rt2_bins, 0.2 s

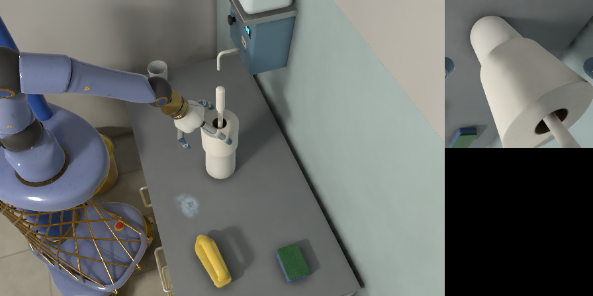R 485 276 221, 33 37 -87, 56 66 50, 140, tips 0 -78 147, 67 39 147, -67 39 147. Camera 831 -326 1161, -25 50 -83, 89 45 0

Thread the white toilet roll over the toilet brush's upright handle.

0 117 114 149 128 128 128 0 128 127 128 129 128 128 128 128 128
